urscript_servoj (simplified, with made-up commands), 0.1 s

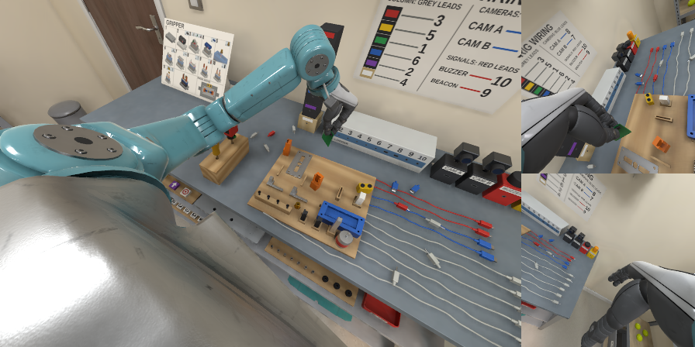R joints 109 93 -66 115 -88 91 -158, 369 -449 405, 0 0 -100, 100 0 0, 96, tips 15 -12 123, 21 106 124, 4 106 125. L joints 51 36 -29 107 48 -92 18, 527 214 222, -2 1 -100, -94 35 2, 2, tips 15 -36 125, 21 -51 126, 5 -55 125. Torso joints 381. Base. Head 45 52. Camera 98 53 570, 43 43 -79, 71 -71 0
right: servoj([1.9074, 1.6249, -1.1604, 2.0110, -1.5409, 1.5865, -2.7508])
right: rq_move(0)
right: set_thumb([0.015, -0.012, 0.123])
right: set_index([0.021, 0.106, 0.124])
right: set_middle([0.004, 0.106, 0.125])
left: servoj([0.8969, 0.6228, -0.5130, 1.8696, 0.8290, -1.6071, 0.3177])
left: rq_move(249)
left: set_thumb([0.015, -0.036, 0.125])
left: set_index([0.021, -0.051, 0.126])
left: set_middle([0.005, -0.055, 0.125])
set_torso([0.381])
set_base([0.000, 0.000, 0.0000])
set_head([0.7854, 0.9117])

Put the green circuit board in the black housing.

left: servoj([0.9010, 0.6520, -0.4851, 1.8928, 0.7678, -1.6678, 0.4484])
left: rq_move(255)
left: set_thumb([0.017, -0.047, 0.121])
left: set_index([0.021, -0.047, 0.124])
left: set_middle([0.004, -0.053, 0.124])
